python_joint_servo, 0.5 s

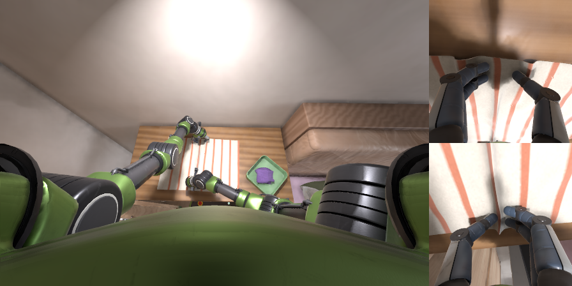R joints -61 -6 76 27 -36 138, 236 120 796, 0 0 -100, -7 -100 0, 10, tips 0 -13 144, 12 14 146, -12 14 145. L joints -6 27 31 45 -65 70, 550 98 798, 0 0 -100, -7 -100 0, 40, tips 0 29 146, 12 -27 147, -12 -28 147. Torso joints 806. Base. Head 0 66. Camera 91 0 1789, 41 0 -91, 0 -100 0
right.servo_j([-1.063, -0.099, 1.324, 0.477, -0.633, 2.406])
right.gripper.move(0.010)
right.move_thumb(0.000, -0.013, 0.144)
right.move_index(0.012, 0.014, 0.146)
right.move_middle(-0.012, 0.014, 0.145)
left.servo_j([-0.112, 0.476, 0.545, 0.785, -1.132, 1.224])
left.gripper.move(0.040)
left.move_thumb(0.000, 0.029, 0.146)
left.move_index(0.012, -0.027, 0.147)
left.move_middle(-0.012, -0.028, 0.147)
torso.move(0.806)
base.move(0.000, 0.000, 0.000)
head.move(0.000, 1.152)

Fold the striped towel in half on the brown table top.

right.servo_j([-1.064, -0.097, 1.314, 0.480, -0.625, 2.402])
right.gripper.move(0.000)
right.move_thumb(0.000, 0.008, 0.134)
right.move_index(0.012, -0.004, 0.139)
right.move_middle(-0.012, -0.003, 0.139)
left.servo_j([-0.111, 0.473, 0.544, 0.784, -1.133, 1.223])
left.gripper.move(0.039)
left.move_thumb(0.000, 0.027, 0.146)
left.move_index(0.012, -0.030, 0.148)
left.move_middle(-0.012, -0.028, 0.148)
head.move(0.001, 1.151)
